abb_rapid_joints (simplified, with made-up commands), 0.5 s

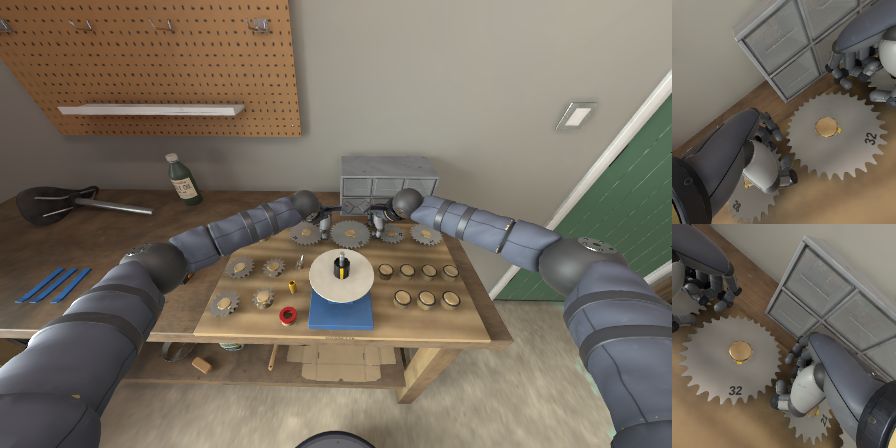R joints 79 29 -90 74 -120 48 -133, 691 -99 30, 0 12 -99, 98 19 3, 16, tips 17 25 106, 17 69 108, 6 43 74, -10 40 66, -21 39 60. L joints 71 21 -78 76 44 -61 58, 680 47 31, 3 -12 -99, -100 7 -4, 15, tips 17 -26 106, 17 -69 108, 6 -43 74, -10 -40 66, -21 -39 60. Torso joints 704. Base. Camera 135 3 543, 75 3 -66, 3 -100 0
T_ROB_R: MoveAbsJ [78.5,28.5,-89.9,74.1,-120.3,48.2,-133.1], v10, fine, tool0;
T_ROB_R: g_MoveTo 15.6;
T_ROB_R: Set_thumb [16.9,25.5,106.4];
T_ROB_R: Set_index [17.0,68.7,107.8];
T_ROB_R: Set_middle [5.9,43.4,74.3];
T_ROB_R: Set_ring [-10.0,40.1,66.0];
T_ROB_R: Set_little [-21.4,39.0,59.5];
T_ROB_L: MoveAbsJ [70.9,21.4,-78.0,75.8,43.8,-60.9,57.7], v10, fine, tool0;
T_ROB_L: g_MoveTo 15.4;
T_ROB_L: Set_thumb [17.2,-25.6,106.4];
T_ROB_L: Set_index [17.0,-68.5,107.8];
T_ROB_L: Set_middle [6.2,-43.4,74.2];
T_ROB_L: Set_ring [-9.6,-40.4,65.9];
T_ROB_L: Set_little [-21.5,-39.1,59.9];
Set_torso [703.5];
Set_base [0.0,0.0,0.0];

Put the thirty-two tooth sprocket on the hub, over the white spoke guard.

T_ROB_R: MoveAbsJ [77.0,28.1,-90.4,73.2,-121.5,46.6,-132.6], v40, fine, tool0;
T_ROB_R: g_MoveTo 15.0;
T_ROB_R: Set_thumb [17.0,25.2,107.2];
T_ROB_R: Set_index [17.3,68.1,107.4];
T_ROB_R: Set_middle [5.9,43.4,74.5];
T_ROB_R: Set_ring [-10.1,39.5,66.0];
T_ROB_R: Set_little [-20.3,39.0,59.6];
T_ROB_L: MoveAbsJ [69.5,21.0,-78.3,74.7,42.6,-59.4,57.9], v40, fine, tool0;
T_ROB_L: g_MoveTo 15.5;
T_ROB_L: Set_thumb [17.0,-25.2,107.2];
T_ROB_L: Set_index [17.3,-69.0,107.3];
T_ROB_L: Set_middle [6.2,-43.5,74.3];
T_ROB_L: Set_ring [-9.6,-40.5,65.8];
T_ROB_L: Set_little [-21.2,-38.6,59.6];
Set_base [0.1,0.0,0.0];
